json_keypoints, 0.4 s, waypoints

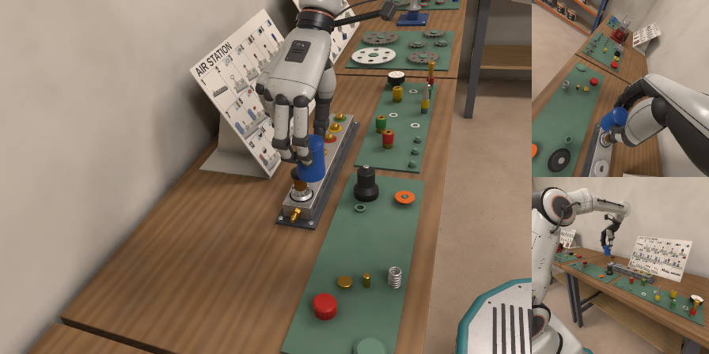R 625 175 176, 0 0 -100, 20 98 1, 42, tips 21 35 176, 34 98 178, 9 99 177, -14 61 79, -31 60 72. Base. Camera 396 801 598, 38 -72 -58, -92 -37 -13
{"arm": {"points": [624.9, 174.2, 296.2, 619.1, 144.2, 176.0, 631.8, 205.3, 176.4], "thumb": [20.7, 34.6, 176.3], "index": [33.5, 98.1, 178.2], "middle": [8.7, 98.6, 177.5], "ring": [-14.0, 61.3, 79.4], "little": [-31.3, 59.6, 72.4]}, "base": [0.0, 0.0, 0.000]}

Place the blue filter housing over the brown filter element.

{"arm": {"points": [658.6, 148.4, 301.9, 658.8, 124.7, 181.9, 658.8, 172.3, 181.9], "thumb": [23.1, 61.6, 169.3], "index": [31.7, 83.9, 175.0], "middle": [8.2, 86.2, 173.5], "ring": [-14.1, 61.6, 79.0], "little": [-30.8, 59.6, 72.4]}, "base": [-0.2, -0.2, 0.000]}
